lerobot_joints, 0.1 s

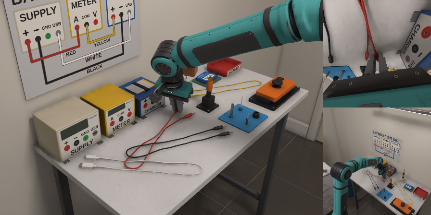R joints 7 8 109 -23 63 97, 692 -151 33, -2 -35 -94, 100 -5 0, 10. Camera 320 771 658, 36 -77 -53, -90 -43 1
{"j1.pos": 6.6, "j2.pos": 8.3, "j3.pos": 109.5, "j4.pos": -23.0, "j5.pos": 62.7, "j6.pos": 97.3, "grip.pos": 9}

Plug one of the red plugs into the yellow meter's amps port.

{"j1.pos": 2.5, "j2.pos": 6.3, "j3.pos": 110.4, "j4.pos": -22.6, "j5.pos": 58.7, "j6.pos": 83.6, "grip.pos": 0}
